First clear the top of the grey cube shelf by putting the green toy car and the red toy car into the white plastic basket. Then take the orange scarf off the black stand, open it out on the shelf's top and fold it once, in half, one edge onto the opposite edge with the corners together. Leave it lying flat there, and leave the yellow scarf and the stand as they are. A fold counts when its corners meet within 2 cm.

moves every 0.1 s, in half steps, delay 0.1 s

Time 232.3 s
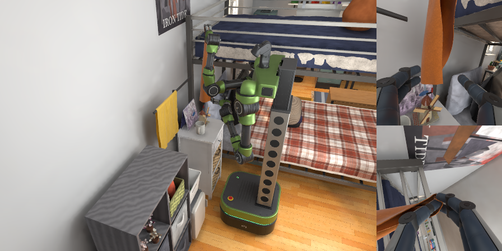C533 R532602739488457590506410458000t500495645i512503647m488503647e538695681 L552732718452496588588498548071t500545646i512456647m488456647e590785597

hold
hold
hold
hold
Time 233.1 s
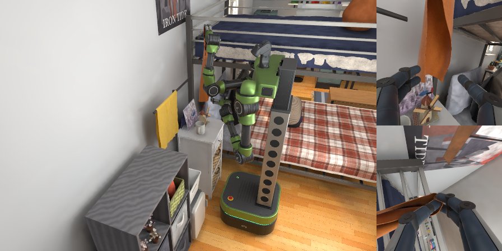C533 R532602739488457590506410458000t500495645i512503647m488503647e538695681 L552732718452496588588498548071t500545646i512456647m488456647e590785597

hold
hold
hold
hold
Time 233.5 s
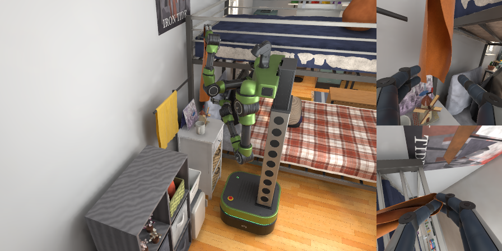C533 R532602739488457590506410458000t500495645i512503647m488503647e538695681 L552732718452496588588498548071t500545646i512456647m488456647e590785597

hold
hold
hold
hold
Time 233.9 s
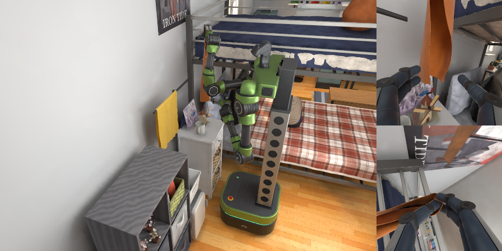C533 R532602739488457590506410458000t500495645i512503647m488503647e538695681 L552732718452496588588498548071t500545646i512456647m488456647e590785597

hold
hold
hold
hold
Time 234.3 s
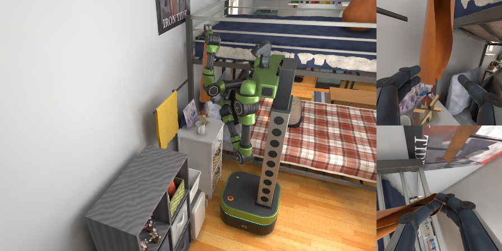C533 R532602739488457590506410458000t500495645i512503647m488503647e538695681 L552732718452496588588498548071t500545646i512456647m488456647e590785597

hold
hold
hold
hold
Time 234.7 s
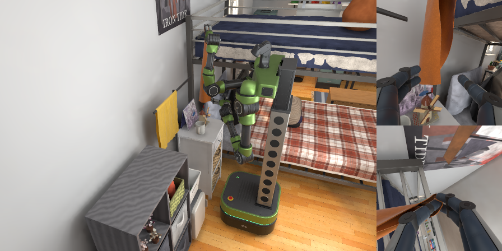C533 R532602739488457590506410458000t500495645i512503647m488503647e538695681 L552732718452496588588498548071t500545646i512456647m488456647e590785597

hold
hold
hold
hold
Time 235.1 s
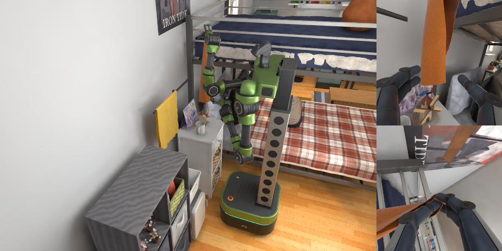C533 R532602739488457590506410458000t500495645i512503647m488503647e538695681 L552732718452496588588498548071t500545646i512456647m488456647e590785597

hold
hold
hold
hold
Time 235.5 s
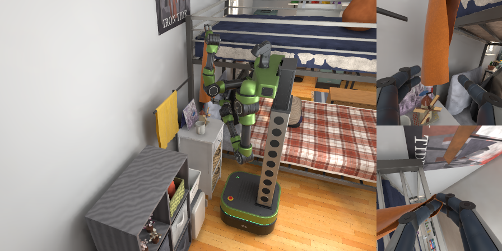C533 R532602739488457590506410458000t500495645i512503647m488503647e538695681 L552732718452496588588498548071t500545646i512456647m488456647e590785597

hold
hold
hold
hold
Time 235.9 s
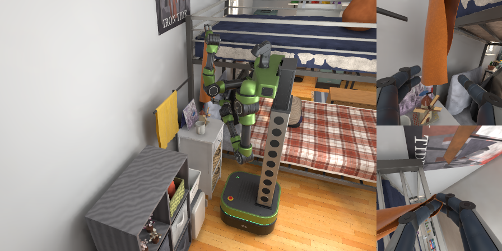C533 R532602739488457590506410458000t500495645i512503647m488503647e538695681 L552732718452496588588498548071t500545646i512456647m488456647e590785597

hold
hold
hold
hold
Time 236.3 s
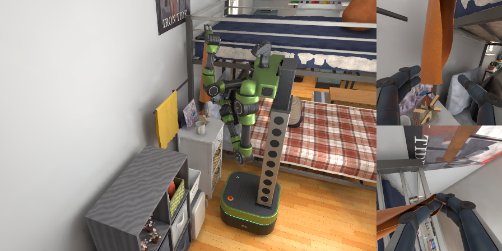C533 R532602739488457590506410458000t500495645i512503647m488503647e538695681 L552732718452496588588498548071t500545646i512456647m488456647e590785597

hold
hold
hold
hold
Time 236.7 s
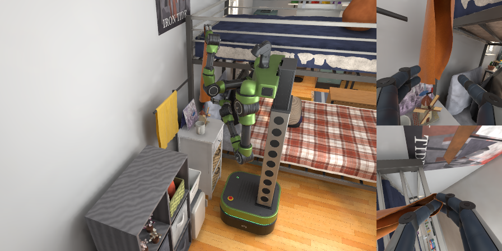C533 R532602739488457590506410458000t500495645i512503647m488503647e538695681 L552732718452496588588498548071t500545646i512456647m488456647e590785597

hold
hold
hold
hold
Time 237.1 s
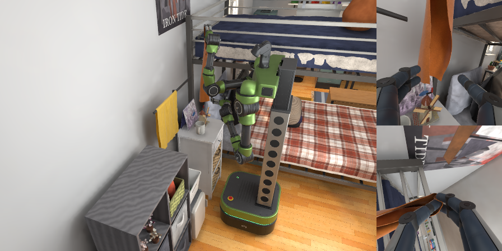C533 R532602739488457590506410458000t500495645i512503647m488503647e538695681 L552732718452496588588498548071t500545646i512456647m488456647e590785597

hold
hold
hold
hold
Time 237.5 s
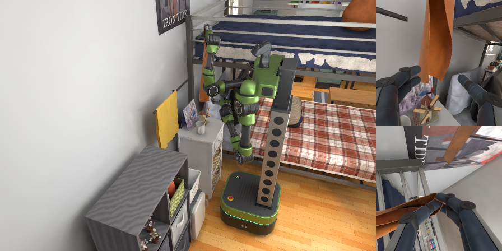C533 R532602739488457590506410458000t500495645i512503647m488503647e538695681 L552732718452496588588498548071t500545646i512456647m488456647e590785597

hold
hold
hold
hold
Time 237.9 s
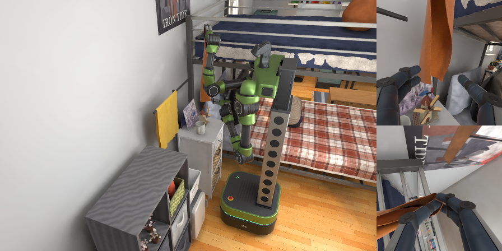C533 R532602739488457590506410458000t500495645i512503647m488503647e538695681 L552732718452496588588498548071t500545646i512456647m488456647e590785597

hold
hold
hold
hold
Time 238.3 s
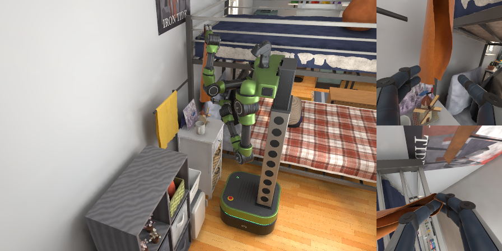C533 R532602739488457590506410458000t500495645i512503647m488503647e538695681 L552732718452496588588498548071t500545646i512456647m488456647e590785597

hold
hold
hold
hold
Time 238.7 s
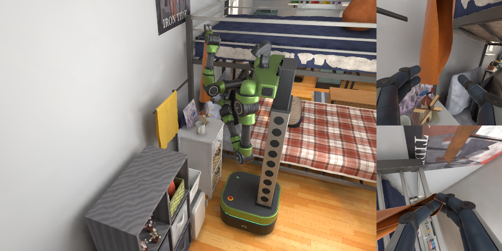C533 R532602739488457590506410458000t500495645i512503647m488503647e538695681 L552732718452496588588498548071t500545646i512456647m488456647e590785597

hold
hold
hold
hold
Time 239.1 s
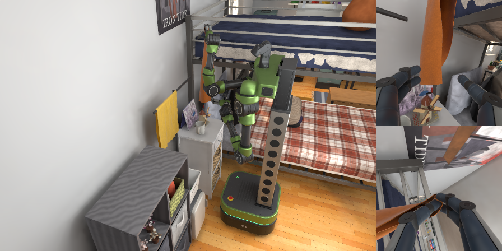C533 R532602739488457590506410458000t500495645i512503647m488503647e538695681 L552732718452496588588498548071t500545646i512456647m488456647e590785597

hold
hold
hold
hold
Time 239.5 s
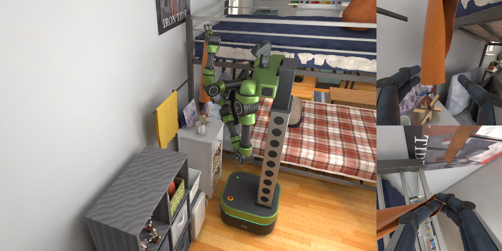C533 R532602739488457590506410458000t500495645i512503647m488503647e538695681 L552732718452496588588498548071t500545646i512456647m488456647e590785597

hold
hold
hold
hold
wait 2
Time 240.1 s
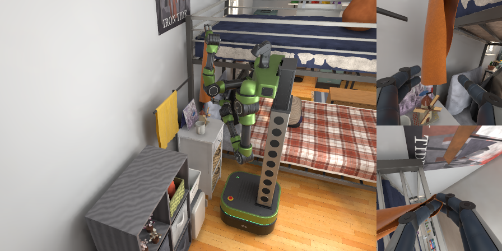C533 R532602739488457590506410458000t500495645i512503647m488503647e538695681 L552732718452496588588498548071t500545646i512456647m488456647e590785597

hold
hold
hold
hold
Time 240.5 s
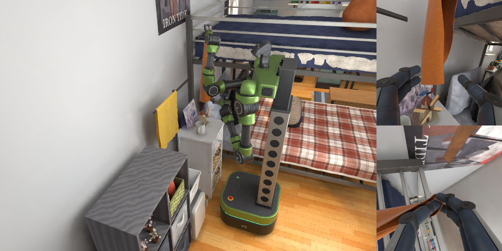C533 R532602739488457590506410458000t500495645i512503647m488503647e538695681 L552732718452496588588498548071t500545646i512456647m488456647e590785597

hold
L502498509t500496500i500504500m500504500
L500498518498498501500t500488500i500512500m500512500
L495498534497498500500t500488500m500512500
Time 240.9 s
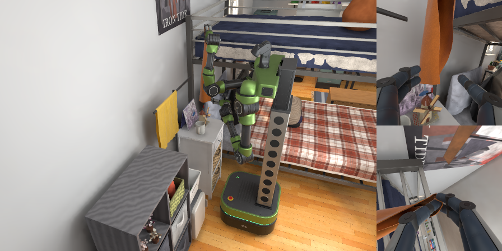C533 R532602739488457590506410458000t500495645i512503647m488503647e538695681 L552732719452496588588498548068t500543646i512458647m488458647e589785598

L491498545494498500500t500499500i500501500m500501500
L485498553494498500500t500490498i500508499m500508499
L479496555494498500500t500496500i500504500m500504500
L475498551t500490498i500508499m500508499
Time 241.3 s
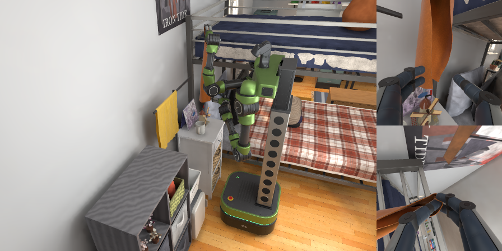C533 R532602739488457590506409458000t500495645i512503647m488503647e538695681 L549732726451498587587500549048t500532645i512467647m488467646e586786607

L475498541t500480494i500517496m500517496
L480498528t500501500i500501500m500500501
L486498518t500507502i500496501m500496501
L492498509
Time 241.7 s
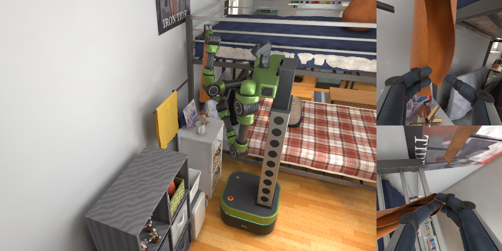C533 R532602739488457590506409458000t500495645i512503647m488503647e538695681 L545731733450499587587500550029t500522643i512477645m488476646e583785614

hold
hold
hold
hold
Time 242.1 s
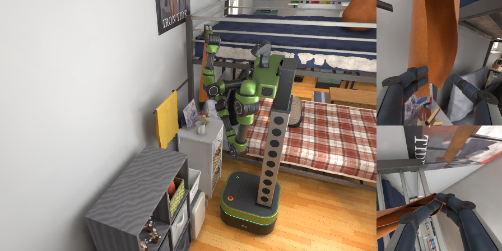C533 R532602739488457590506410458000t500495645i512503647m488503647e538695681 L544732734450500587587500550043t500531645i512471647m488471646e583785614

hold
hold
hold
Lt500495500i500505500m500505500
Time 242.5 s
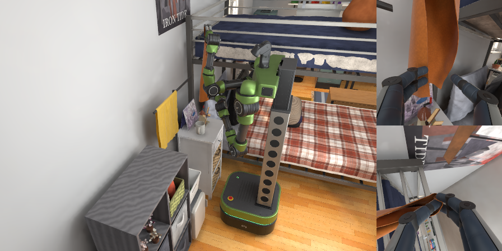C533 R532602739488457590506410458000t500495645i512503647m488503647e538695681 L544731734450500587587500550043t500531645i512470647m488471646e583785614

hold
Lt500495500i500505500
Lt500495500i500505500m500504500
Lt500495500i500505500m500504500
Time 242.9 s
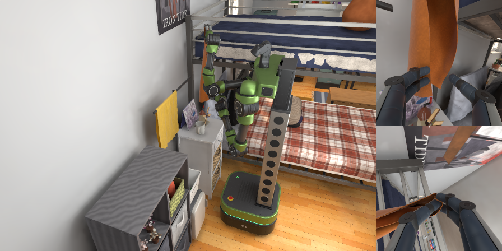C533 R532602739488457590506410458000t500495645i512503647m488503647e538695681 L544731734450500587587500550033t500526645i512475647m488475646e583785614

Lt500495500i500505500m500504500
Lt500495500i500505500m500504500
Lt500495500i500505500m500504500
Lt500495500i500505500m500504500
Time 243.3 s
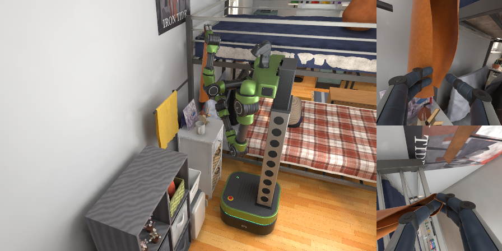C533 R532602739488457590506410458000t500495645i512503647m488503647e538695681 L544731734450500587587500550022t500520645i512481647m488480646e583785614

Lt500495500i500505500m500504500
Lt500495500i500505500m500504500
Lt500495500i500505500m500504500
Lt500495500i500505500m500504500
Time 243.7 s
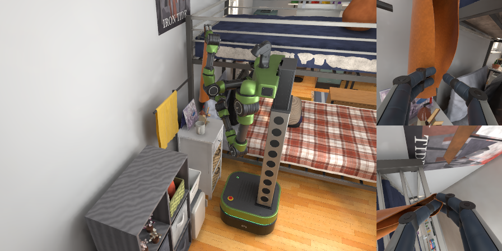C533 R532602739488457590506410458000t500495645i512503647m488503647e538695681 L544731734450500587587500550011t500514645i512487647m488484646e583785614

Lt500495500i500505500m500504500
Lt500495500i500505500m500504500
Lt500495500i500505500m500504500
Lt500495500i500505500m500505500
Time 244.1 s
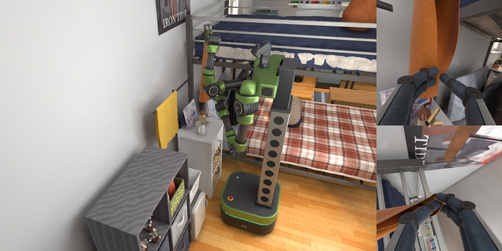C533 R532602739488457590506410458000t500495645i512503647m488503647e538695681 L544731734450500587587500550000t500508645i512492647m488489646e583785614

Lt500495500i500505500m500505500
Lt500495500i500506500m500505500
Lm500505500
Lm500505500
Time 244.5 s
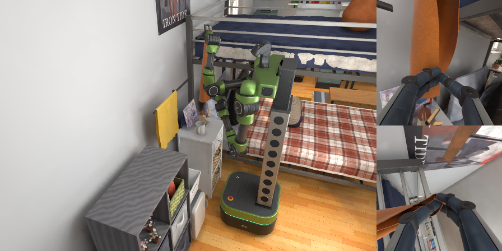C533 R532602739488457590506410458000t500495645i512503647m488503647e538695681 L544731734450500587587500550000t500504646i512496648m488493647e583785614

Lt500497499m500506500
Lt500490495i500509496m500506497
Lt500480488i500517491m500514492
Lt500470480i500525485m500522487
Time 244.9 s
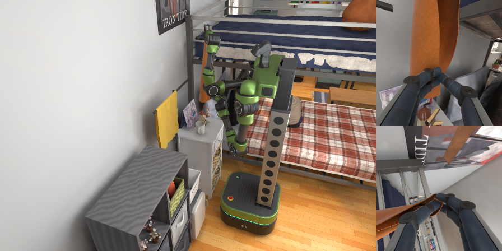C533 R532602739488457590506410458000t500495645i512503647m488503647e538695681 L544731734450500587587500550000t500502646i512497648m488497647e583785614

Lt500468477i500528483m500524485
Lt500471478
Lt500476481i500522486
Lt500482486i500516489m500516490
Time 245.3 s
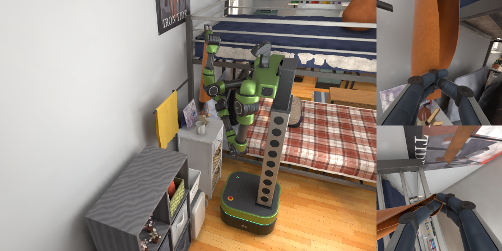C533 R532602739488457590506410458000t500495645i512503647m488503647e538695681 L544731734450500587587500550000t500490639i512509642m488505642e583785614

Li500514490
hold
Li500514491
hold
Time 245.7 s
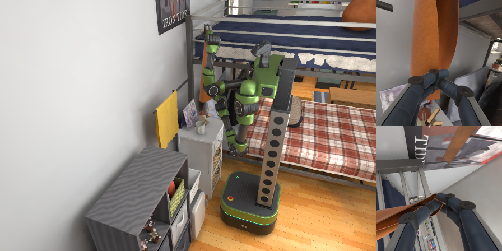C533 R532602739488457590506410458000t500495645i512503647m488503647e538695681 L544731734450500587587500550000t500490639i512509641m488505642e583785614

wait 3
Lt500515507i500487505m500491505
Lt500515506
Lt500489493i500509496m500509496
Lt500479484i500518489m500517489
hold
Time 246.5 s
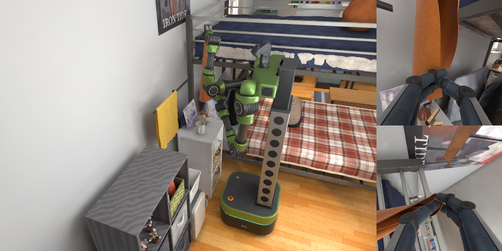C533 R532602739488457590506410458000t500495645i512503647m488503647e538695681 L544731734450500587587500550000t500492639i512508642m488504643e583785614

Lt500482486
Lm500514491
Li500514491
hold
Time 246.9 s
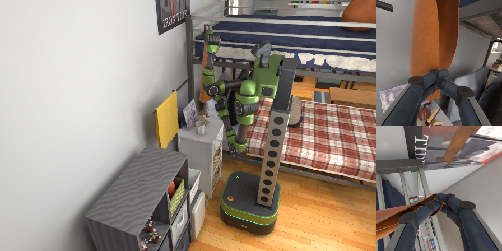C533 R532602739488457590506410458000t500495645i512503647m488503647e538695681 L544731734450500587587500550000t500491639i512509641m488505642e583785614

hold
hold
hold
Lt500512506i500488505m500490505
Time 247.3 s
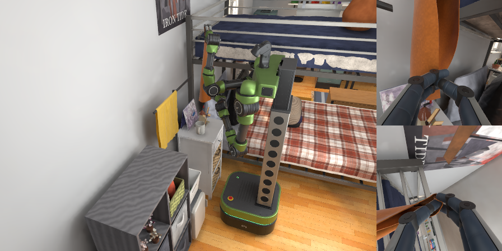C533 R532602739488457590506410458000t500495645i512503647m488503647e538695681 L544731734450500587587500550000t500491639i512509641m488505642e583785614

Lt500514506i500487505
Lt500484489i500513493m500513493
Lt500479484i500518489m500517489
Lt500480485m500516490
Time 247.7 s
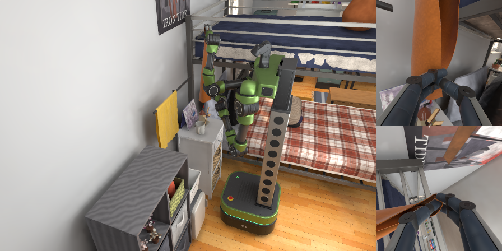C533 R532602739488457590506410458000t500495645i512503647m488503647e538695681 L544731734450500587587500550000t500492639i512508642m488504643e583785614

Lt500482486i500514490
Lt500482487
hold
hold
hold
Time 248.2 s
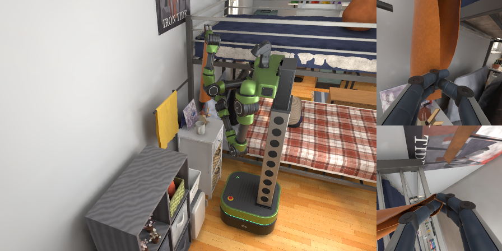C533 R532602739488457590506410458000t500495645i512503647m488503647e538695681 L544731734450500587587500550000t500490639i512510641m488505642e583785614

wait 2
Lt500515506i500487506m500491505
hold
Lt500485489i500512493m500512493
Lt500478484i500518489m500516489
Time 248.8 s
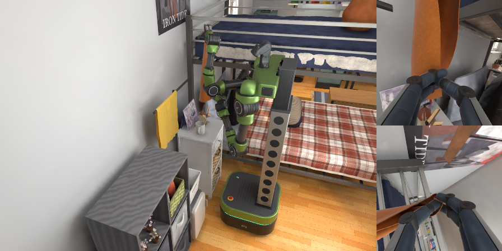C533 R532602739488457590506410458000t500495645i512503647m488503647e538695681 L544731734450500587587500550000t500493640i512508642m488504643e583785614

Lt500479485
Lt500482487i500514491
Lm500514491
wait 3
Lt500515506i500486505m500491505
hold
Lt500481486i500515490m500516491
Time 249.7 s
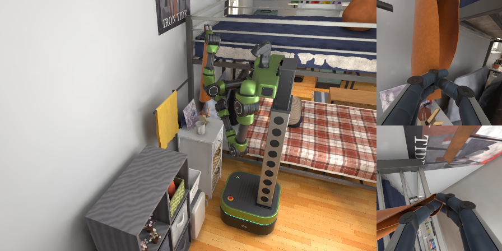C533 R532602739488457590506410458000t500495645i512503647m488503647e538695681 L544731734450500587587500550000t500494640i512506642m488503643e583785614

Lt500479485m500517489
Lm500516490
hold
Lt500483487m500514491
L503498497500498500500t500492494i500504497m500505496
L503498497501494502500t500519504i500480504m500482503
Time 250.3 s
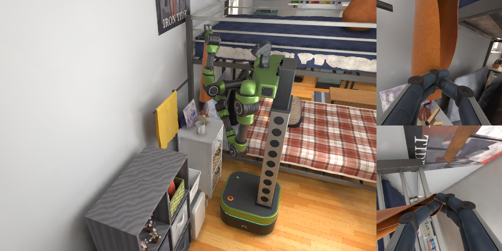C533 R532602739488457590506410458000t500495645i512503647m488503647e538695681 L544731734450500587587500550000t500491639i512509641m488505642e583785614

L506500498501490502500t500538507i500464506m500470505
L507500496503486503500t500543507i500459506m500464505
L510502494503482503500i500462507
L509500492504480505500t500527503i500473503m500474503
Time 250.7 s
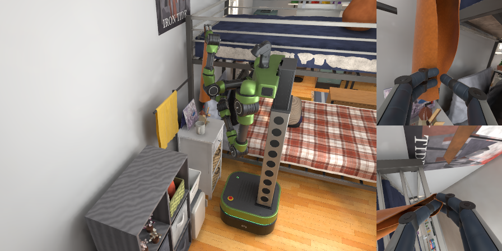C533 R532602739488457590506410458000t500495645i512503647m488503647e538695681 L544732733444498583583500556035t500527645i512475647m488476646e584785613

L510500494504478505500t500510500
L510498494504478505500
L510500494504478505500
L509500492504480505500
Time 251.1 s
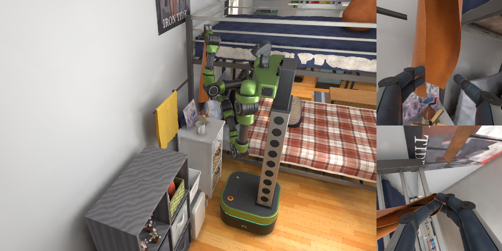C533 R532602739488457590506410458000t500495645i512503647m488503647e538695681 L546731732434495575575501567055t500537645i512464647m488465647e585785611

L509502492505480506500
L510500494505478506500
L510500494504478505500
L509498495504480505500
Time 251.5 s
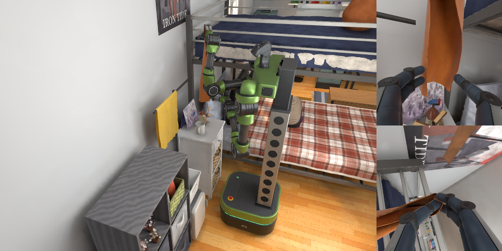C533 R532602739488457590506410458000t500495645i512503647m488503647e538695681 L547732730425491565566501575055t500537645i512464647m488464647e586786610

L507498496504484505500
L507498496503488503500
L506498498
hold
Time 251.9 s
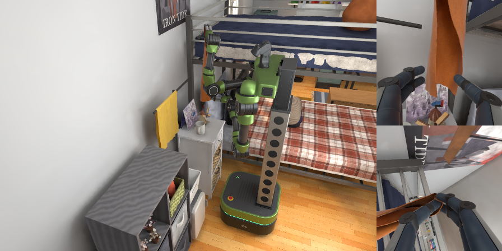C533 R532602739488457590506410458000t500495645i512503647m488503647e538695681 L547731729420488559559501580055t500537645i512464647m488464647e586785611

hold
hold
hold
hold
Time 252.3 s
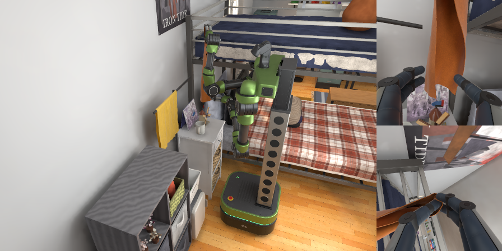C533 R532602739488457590506410458000t500495645i512503647m488503647e538695681 L547732729420488559559501581055t500537645i512464647m488464647e586785611

hold
hold
hold
hold
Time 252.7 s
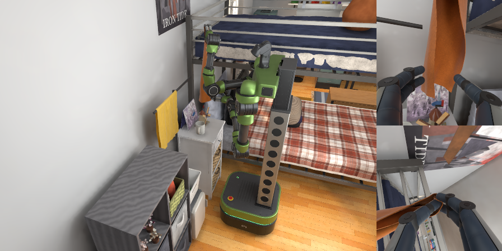C533 R532602739488457590506410458000t500495645i512503647m488503647e538695681 L547732729420488559559501581055t500537645i512464647m488464647e586785611

hold
hold
hold
hold
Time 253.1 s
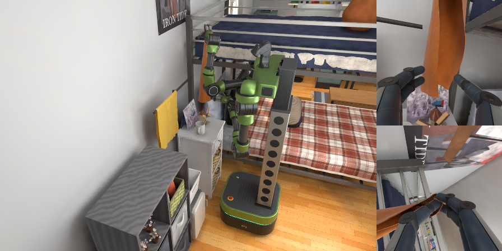C533 R532602739488457590506410458000t500495645i512503647m488503647e538695681 L547732729420488559559501581055t500537645i512464647m488464647e586785611

hold
hold
hold
hold
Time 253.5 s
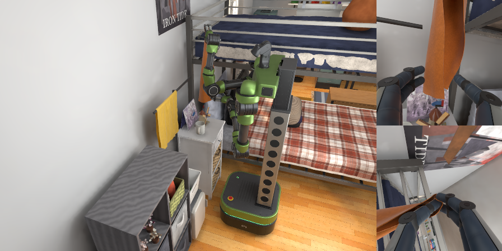C533 R532602739488457590506410458000t500495645i512503647m488503647e538695681 L547732729420488559559501581055t500537645i512464647m488464647e586785611

hold
hold
hold
hold
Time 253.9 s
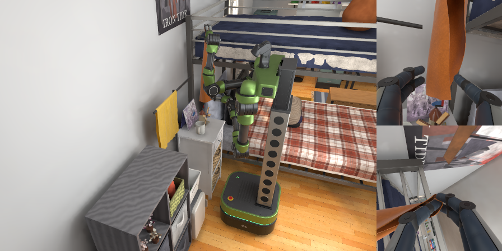C533 R532602739488457590506410458000t500495645i512503647m488503647e538695681 L547732729420488559559501581055t500537645i512464647m488464647e586785611

hold
hold
hold
hold
